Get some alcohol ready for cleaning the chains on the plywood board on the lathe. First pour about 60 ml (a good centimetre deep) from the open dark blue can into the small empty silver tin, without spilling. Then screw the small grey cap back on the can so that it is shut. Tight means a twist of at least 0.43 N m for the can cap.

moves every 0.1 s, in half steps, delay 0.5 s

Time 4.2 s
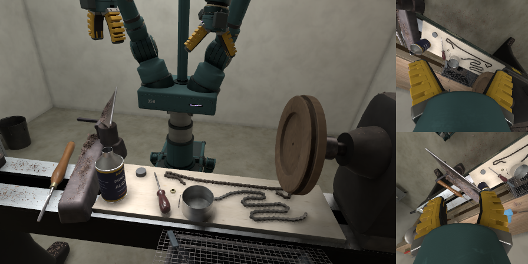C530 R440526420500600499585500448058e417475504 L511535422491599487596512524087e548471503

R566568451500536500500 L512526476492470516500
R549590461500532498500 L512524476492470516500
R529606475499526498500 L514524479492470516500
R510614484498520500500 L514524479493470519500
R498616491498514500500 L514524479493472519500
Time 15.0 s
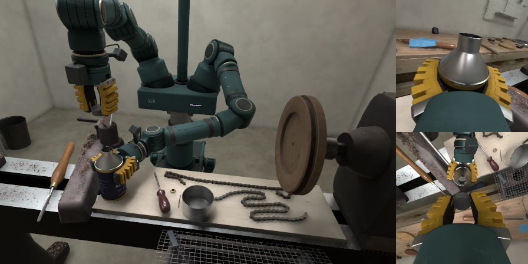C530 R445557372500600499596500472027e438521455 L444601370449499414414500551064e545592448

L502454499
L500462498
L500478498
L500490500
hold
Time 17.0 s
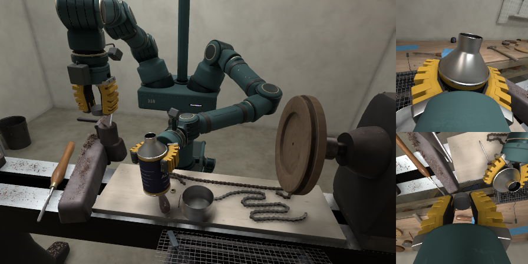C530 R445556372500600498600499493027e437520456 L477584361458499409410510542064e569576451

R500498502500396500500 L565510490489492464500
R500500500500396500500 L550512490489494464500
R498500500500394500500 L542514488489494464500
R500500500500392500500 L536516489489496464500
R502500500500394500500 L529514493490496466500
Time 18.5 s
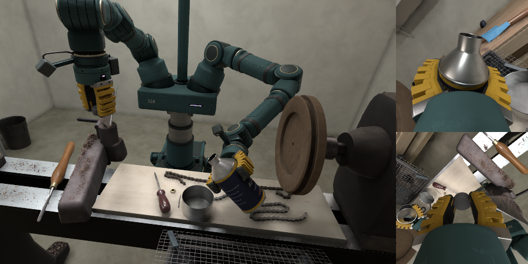C530 R446557373500600501417500556027e434522455 L521590353472499404435574518064e586561460

L510518502493502478500
L510522502493500471500
L506520500493500471500
L504516499493500471500
L504512499493500471500
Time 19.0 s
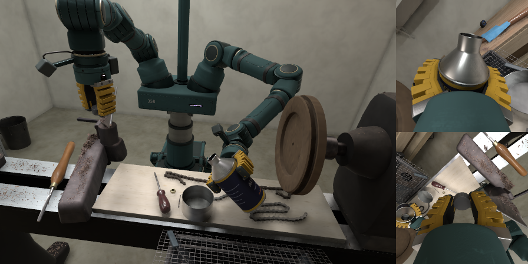C530 R446556373500600501417500555027e434522455 L521589353472499404436574518064e586561460

L504510499493500471500
L502510499493500471500
L502516499493500471500
L500522500492500473500
L500516500494500484500
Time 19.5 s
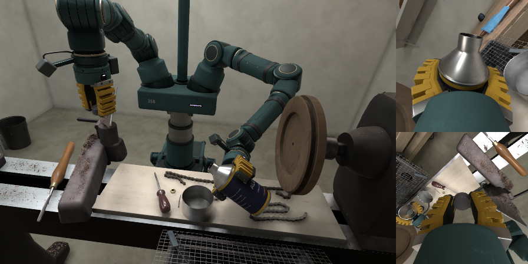C530 R446557373500600501417500555027e434522455 L523595353472500404454588513064e585560460

L500506500498500493500
hold
hold
hold
hold
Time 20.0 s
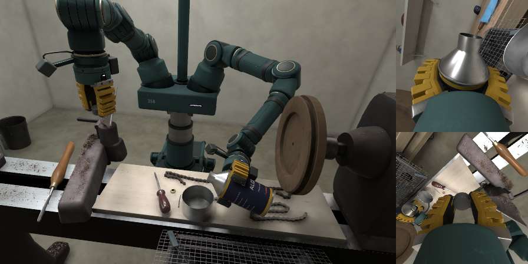C530 R446557373500600501417500555027e434522455 L523599353471500404478597507064e583558458

hold
hold
hold
hold
hold
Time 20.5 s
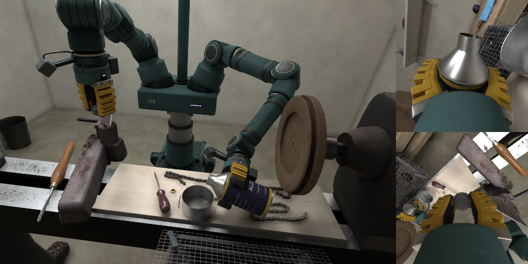C530 R446557373500600501417500555027e434522455 L523600353471500404480598506064e583559458

hold
hold
hold
hold
hold
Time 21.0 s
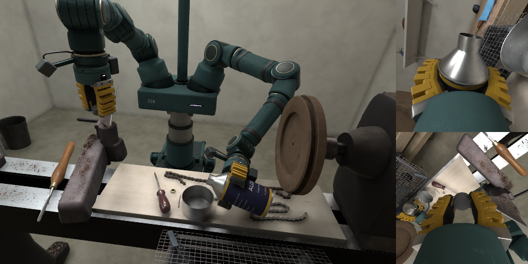C530 R446557373500600501417500555027e434522455 L523600353471500404480598506064e583559458

hold
hold
hold
L500506502498500491500
L500512502495500486500
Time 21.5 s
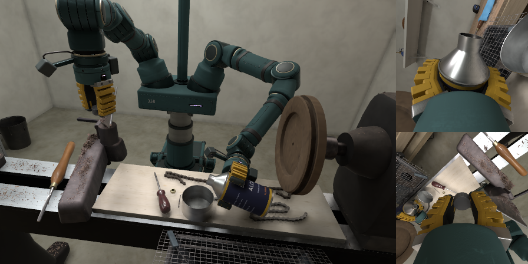C530 R446557373500600501417500555027e434522455 L523600353471500404480598506064e583559458

L500510500497500489500
hold
hold
hold
hold
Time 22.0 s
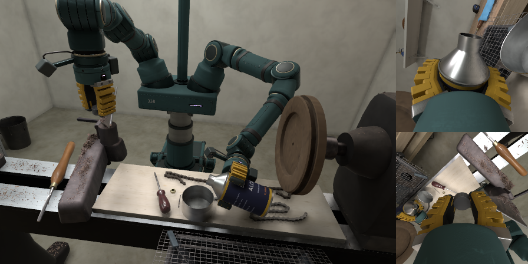C530 R446557373500600501417500555027e434522455 L523601353471500404482598505064e583559458

hold
hold
hold
L500500500499500498500
L500502500499500496500
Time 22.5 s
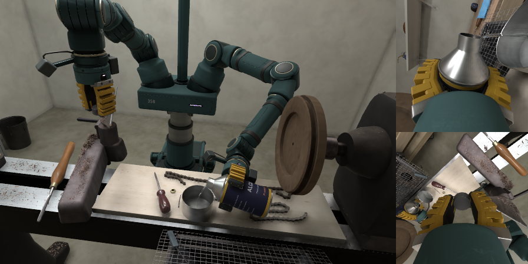C530 R446556373500600501417500555027e434522455 L523602353471500404487599504064e582559457

hold
hold
hold
hold
hold
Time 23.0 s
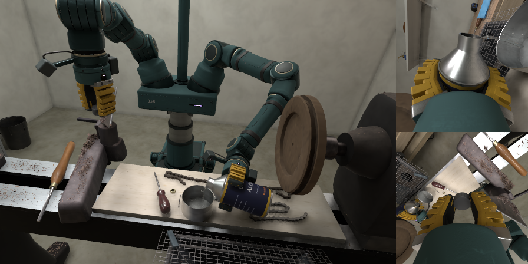C530 R446557373500600501417500555027e434522455 L523602353471500404487599504064e582559457

hold
L498502500498500491500
L498504501496500484500
L498504501497500487500
hold
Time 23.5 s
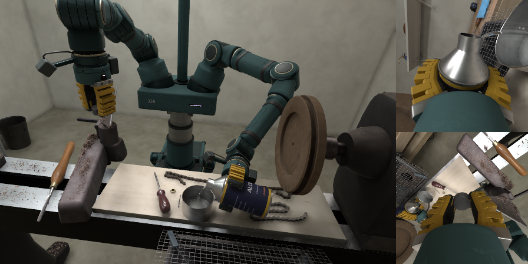C530 R446557373500600501417500555027e434522455 L523603353471500404488599503064e582559457

hold
hold
hold
hold
hold
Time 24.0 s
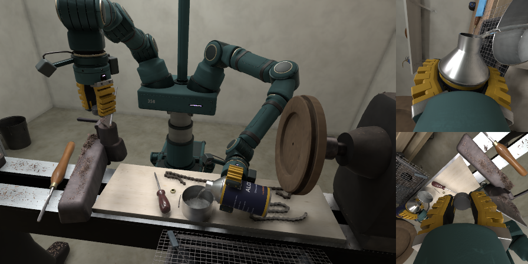C530 R446557373500600501417500555027e434522455 L523603353471500404495600502064e581558456

hold
hold
L500498500499500498500
hold
hold
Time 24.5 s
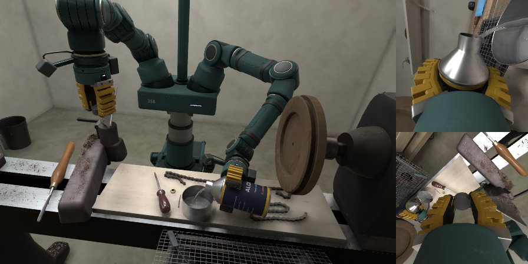C530 R446557373500600501417500555027e434522455 L523603353471500404496600502064e581558456

L500500500
hold
hold
hold
hold
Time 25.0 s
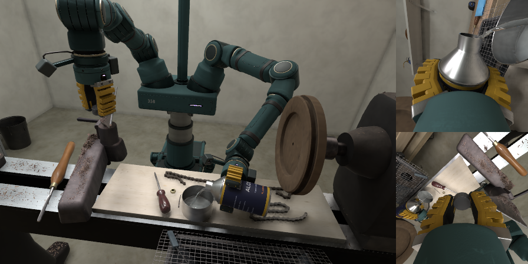C530 R446557373500600501417500555027e434522455 L523603353471500404497600501064e581558456

hold
hold
hold
hold
hold
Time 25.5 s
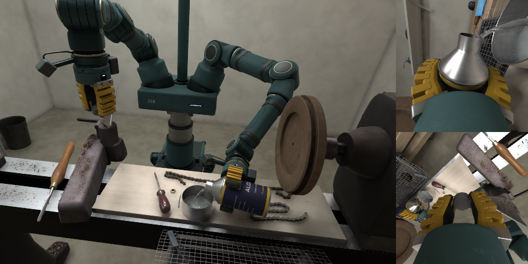C530 R446557373500600501417500555027e434522455 L523604353471500404497600501064e581558456

hold
hold
hold
hold
hold
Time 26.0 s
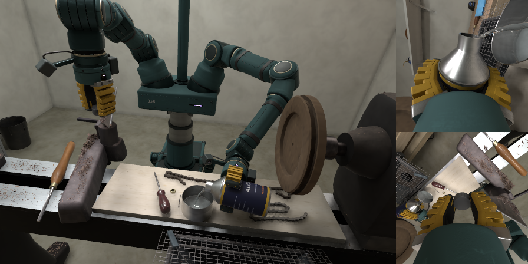C530 R446557373500600501417500555027e434522455 L523604353471500404497600501064e581558456

hold
hold
hold
hold
hold
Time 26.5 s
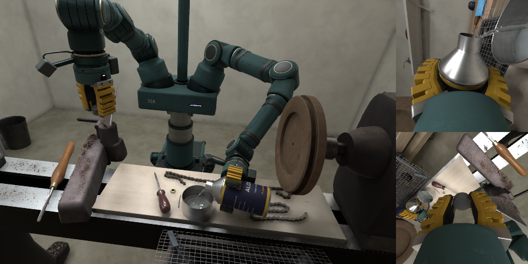C530 R446557373500600501417500555027e434522455 L523604353471500404497600501064e581558456

hold
hold
hold
hold
L500498500500500502500
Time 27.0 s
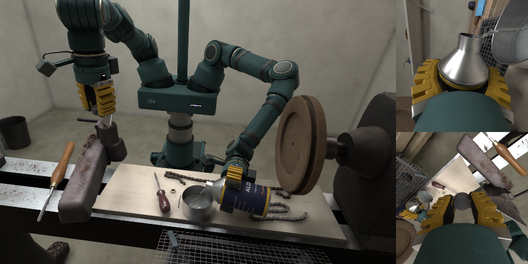C530 R446557373500600501417500555027e434522455 L523604353471500404497600501064e581558456

L500492500503500513500
L502486500506500524500
L502478500509500529500
L500474500509500529500
L498480500508500531500
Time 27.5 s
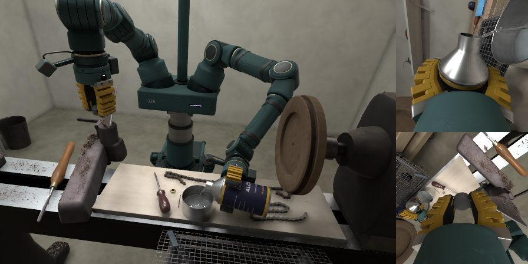C530 R446557373500600501417500555027e434522455 L523604353471500404497600501064e581558456

L498492501507500529500
L500500502506500518500
hold
L500500500500500500500
hold
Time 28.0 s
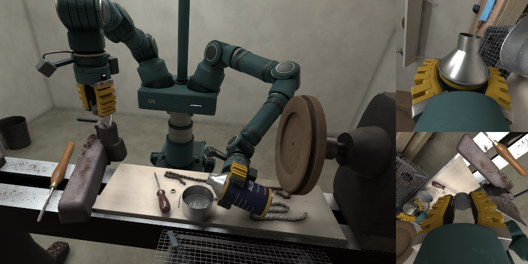C530 R446556373500600501417500555027e434522455 L523599353472500404477597507064e583559458

hold
hold
hold
hold
L498494500502500507500
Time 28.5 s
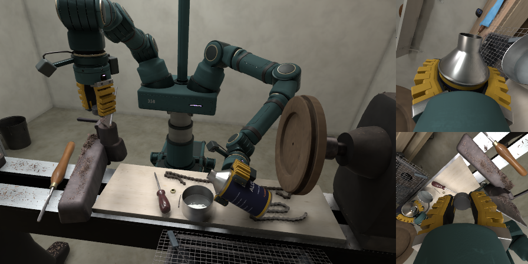C530 R446556373500600501417500555027e434522455 L523598353472500404464593511064e584561459

L498486501505500514500
L496478501507500522500
L495472503507500529500
L491472504508500533500
L486470505509500535500
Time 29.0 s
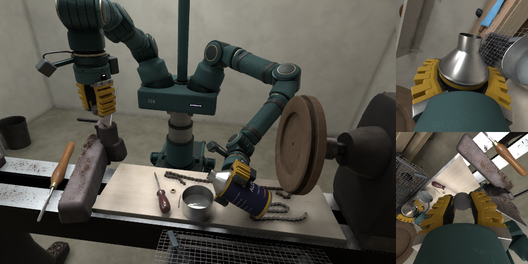C530 R446557373500600501417500555027e434522455 L523598353472500404464593510064e584561459

L484472504509502535500
L483474504509502535500
L480478505511502538500
L476480506511502536500
L474482506509502535500
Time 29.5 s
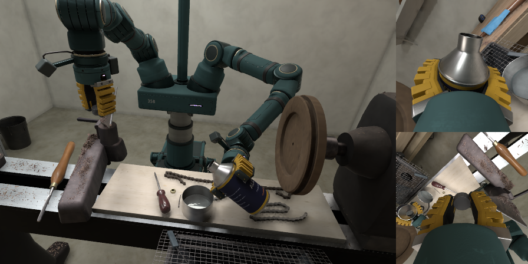C530 R446557373500600501417500555027e434522455 L522593353472500404445582516064e586561460

L467482506509504535500
L452484508511506536500
L437488511511506536500
R500500500 L415494511510508532500e465522476
L402502512509510527500e454524470
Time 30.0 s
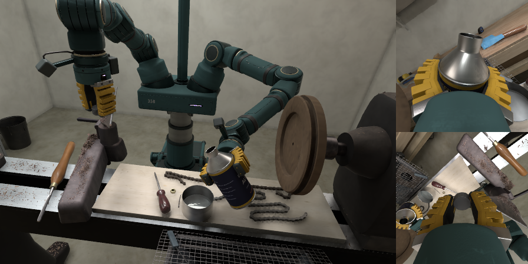C530 R446557373500600501417500555027e434522455 L517586355471500404422558524064e587563461

L390506511508512525500e444526467
Re496504499 L392510511507510520500e442530469
L392508511508510517500
L391512513509512515500
L395514514507512514500
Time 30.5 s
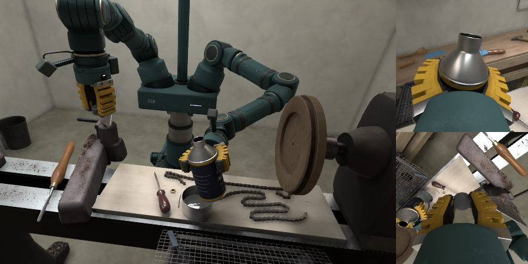C530 R446557373500600501417499555027e434522455 L503583357466499406410528532064e582569458

R502502500 L398520517505510512500
R502514499 L406526521504508509500
R501526496 L412530523504508507500
R501538496 L421534525503508503500
R501544494 L432538524
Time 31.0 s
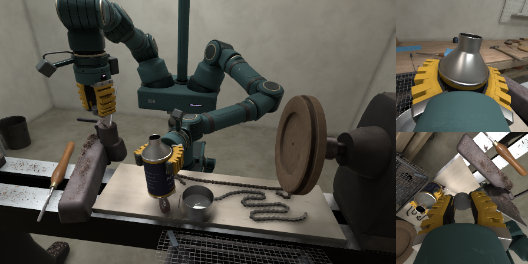C530 R446557373500600501417500555027e434522455 L475585360457499410410509543064e566576450

R503548495 L452538519500504500500
R503546495 L470538511
R503538495 L491532504
R501526496 L497528503
R500514498 L500518502
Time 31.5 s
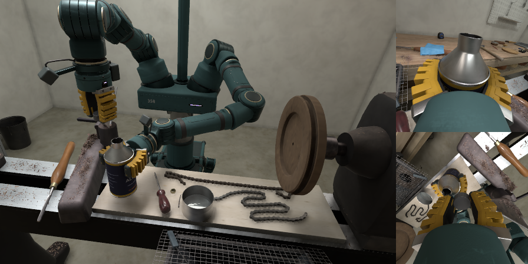C530 R447561372500600501417499555027e433523455 L451592365450499413413500550064e550585447

R500506500
hold
hold
R500514500
R500530500
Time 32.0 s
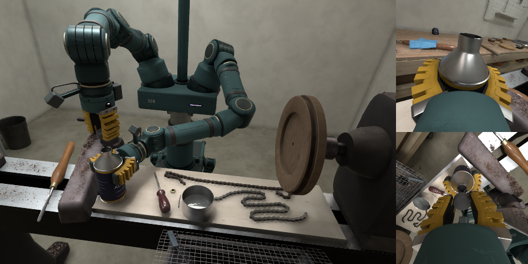C530 R447572371500600501417499555027e432526454 L444601368449499414414500551064e544592448

R498540500
R500538500
R500534500
R500528500
R500522498
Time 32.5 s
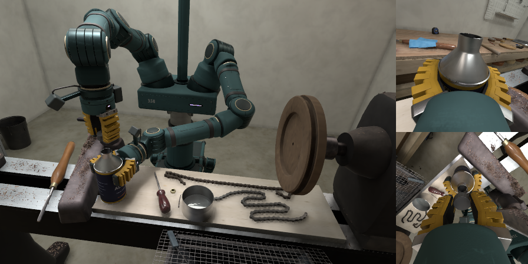C530 R447573371500600501417500555027e431526453 L444601368449499414414500551064e544592448

R500518498
R500518498
hold
hold
hold
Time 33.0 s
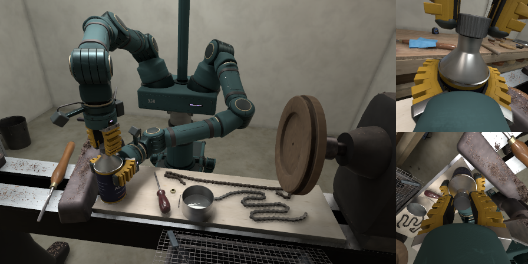C530 R447582371500600501417500555027e430529453 L444601368449499414414500551064e544592448

R499508498
R499498498
R499488498
hold
R498500500
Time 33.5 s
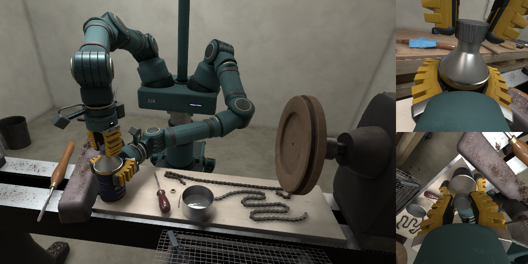C530 R447583371500600501417499556028e430529453 L444601368449499414414500551064e544592448

R498506500
R498510500
R498512500
hold
R499504498
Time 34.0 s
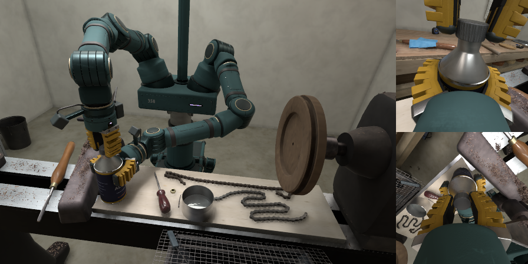C530 R447583371500600501417500555027e430529453 L444601368449499414414500551064e544592448

R499504498
hold
hold
R500506498
R500510500
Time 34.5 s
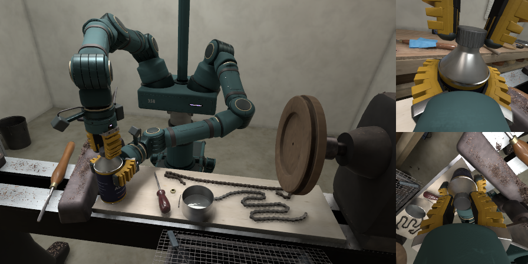C530 R447584371500600501417500555027e429530453 L444601368449499414414500551064e544592448

hold
hold
R500510498500530500500
R500510498500564500500
R500510498500592500500
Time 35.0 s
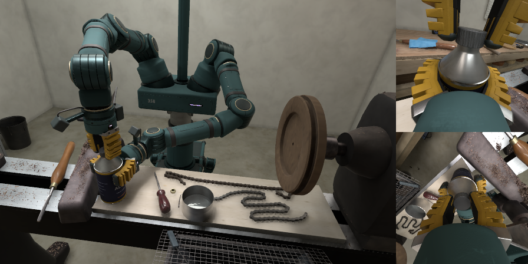C530 R447584371500600501417500555027e429530453 L444601368449499414414500551064e544592448

R500510498502606500500
R500510498502612499500
R500510498500614500500
R500510498500614500500
R500510498500614500500
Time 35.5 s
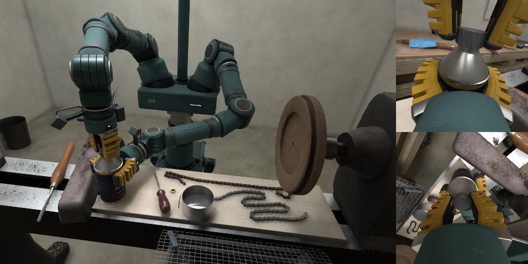C530 R447585371501600501430500571027e430529453 L444601368449499414414500551064e544592448

R501510496500614500500
R501510496500616500500
R501510496500614500500
R500510498500614498500
R501510496500614498500
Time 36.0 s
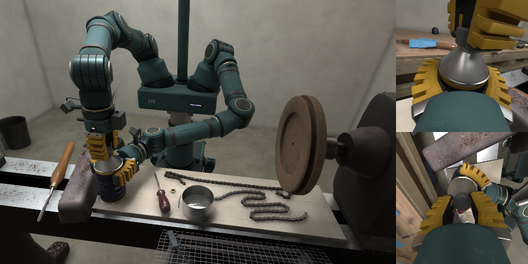C530 R447585370501600500520500598027e432528453 L444601368449499414414500551064e544592448

R501510496500616500500
R501510496502616500500e507508498
R499510496500614500500e504506499
R499510496500614498500
R499510498500614500500
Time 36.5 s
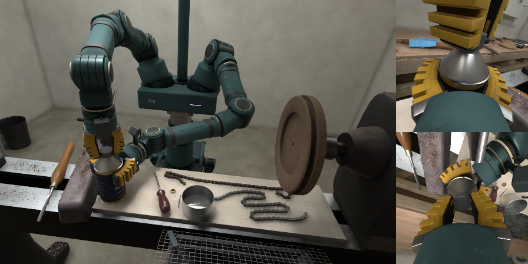C530 R446585370501600499593500536027e435526453 L444601368449500414414500551064e544592448

R499510498500614500500
R499510498500614500500
R499510498500616498500
R499510498500612500500
R499510498500592500500
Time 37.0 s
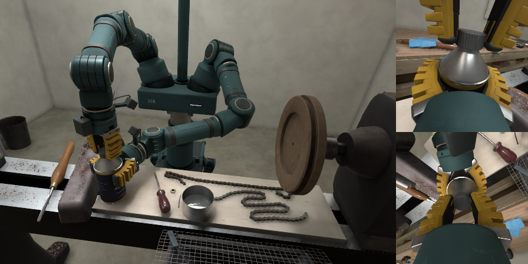C530 R446585370500600499579499439027e437526453 L444601368449500414414500551064e544592448

R497510497500568500500
R497510497500550500500
R499510498500542500500
R499510498500534500500
R498510500500526500500
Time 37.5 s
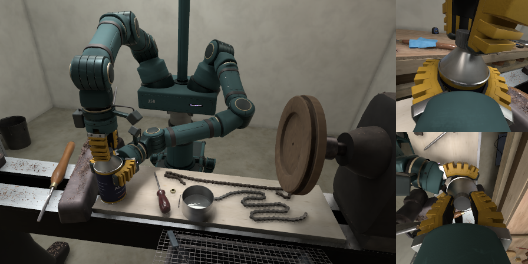C530 R446585371499600499492499400027e440525454 L444601368449499414414500551064e544592448

R498510500500516500500
hold
hold
L500504498500496500514
hold
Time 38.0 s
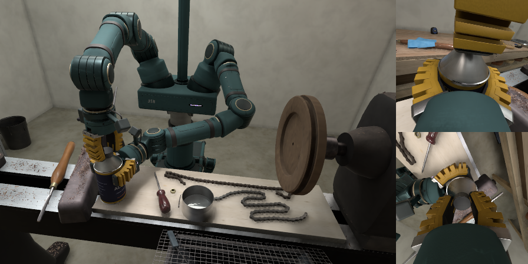C530 R446585371499600500451499413027e442526454 L444601368447499415415500553063e544592448

L502504500500496500504
hold
L501504502500498500509
L502500500
R502510499500502500531 L502500500
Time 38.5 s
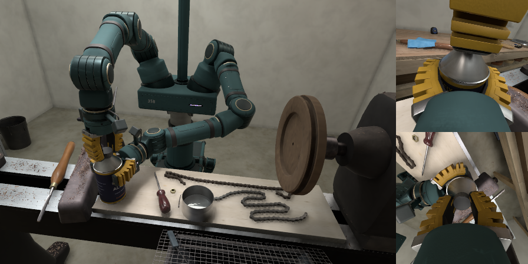C530 R446585371499600500447499415027e442525454 L444601368447499415415500553063e544592448

L502500500500498500500
hold
hold
hold
hold
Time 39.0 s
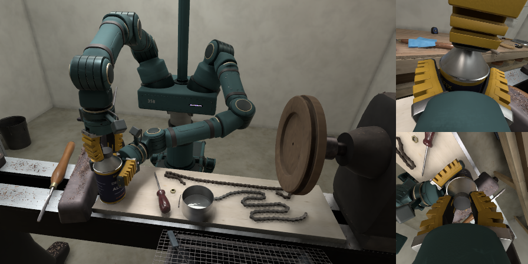C530 R446585371499600500446499416027e442525454 L444602369448499415415500552076e545593448

R500496502 L501500502
R500480502 L509500515
R502464500 L518500527500500500507
R504442501 L526500542
R505428505 L532498554
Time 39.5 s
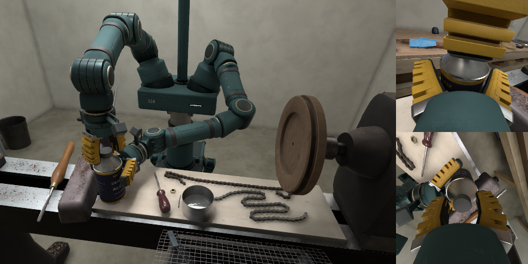C530 R446587371499600500445499416056e442526454 L444602369449499414414500551080e545593448

R504422516 L534492558
R504420524 L536488561e553494518
R505422530 L536482561
R506432533 L533478558
R506448526 L524480543
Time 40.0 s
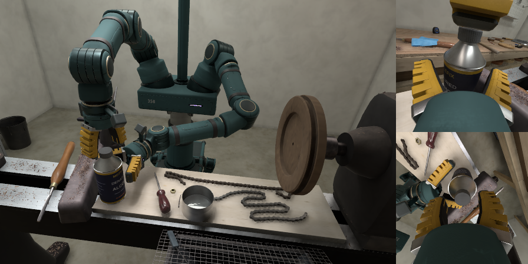C530 R446580371499600500445499417056e442523455 L448602374449499414414500551081e550594450

R504466517 L515486529
R500482508 L507494514
hold
R500500500 L500500500
hold
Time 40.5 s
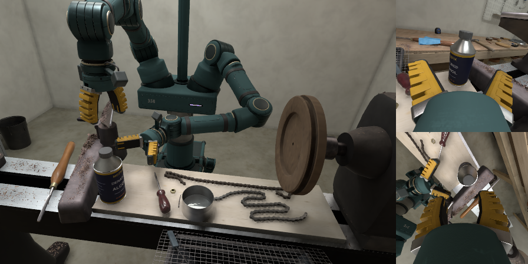C530 R447560377499600499445499417056e442510461 L457598390449499414414500551087e563593455

hold
hold
hold
hold
hold
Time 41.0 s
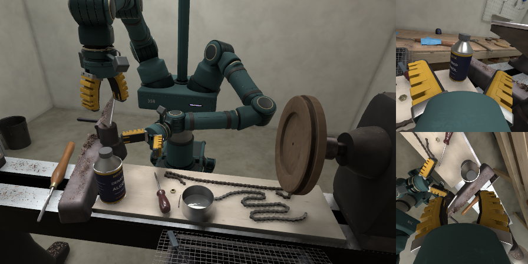C530 R448555379499600500445499417056e442506463 L459597394449499414414500551087e566592456

hold
hold
hold
hold
hold
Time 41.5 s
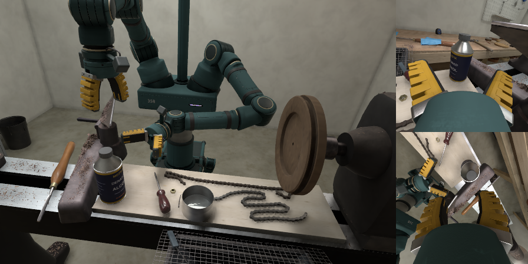C530 R448555379499600500445499417056e442506463 L459597394449499414414500551087e567592456

hold
hold
hold
hold
hold
